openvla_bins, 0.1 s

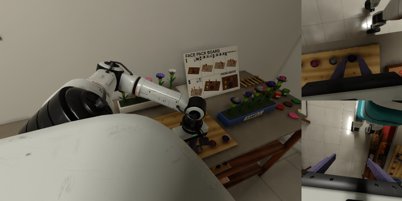R 305 273 28, 0 78 63, -36 -59 72, 128. L 144 226 631, 0 78 63, -93 23 -28, 43. Base. Head 69 39. Camera 602, 0 -78 -63

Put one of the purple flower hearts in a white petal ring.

128 128 128 128 128 128 255 128 128 128 128 128 128 6 128 128 128 128 128
